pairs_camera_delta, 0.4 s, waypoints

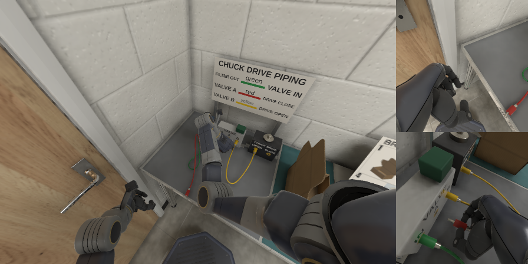R 143 78 786, 4 39 92, 86 45 -23, 3, tips 19 33 106, 19 58 108, 6 45 62, -10 43 56, -22 42 50. L -184 260 549, 53 36 76, 73 25 -63, 15, tips 17 -26 106, 17 -68 107, 6 -43 74, -10 -40 66, -22 -39 59. Base. Camera 675, 0 -67 -74

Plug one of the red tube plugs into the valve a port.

R: position x=+0 y=+0 z=+0 grip=-3 thumb thumb_x=+0 thumb_y=+3 thumb_z=-2 index index_x=+1 index_y=-5 index_z=-3 middle middle_x=+0 middle_y=-1 middle_z=+3 ring ring_x=+0 ring_y=-1 ring_z=+3 little little_x=+1 little_y=-1 little_z=+2 | L: position x=+0 y=+0 z=+0 grip=+1 thumb thumb_x=+0 thumb_y=+0 thumb_z=+0 middle middle_x=+0 middle_y=+0 middle_z=+0 ring ring_x=+0 ring_y=+0 ring_z=+0 little little_x=+0 little_y=+0 little_z=+0 | base forward=+0 left=+0 turn_left=+0.0
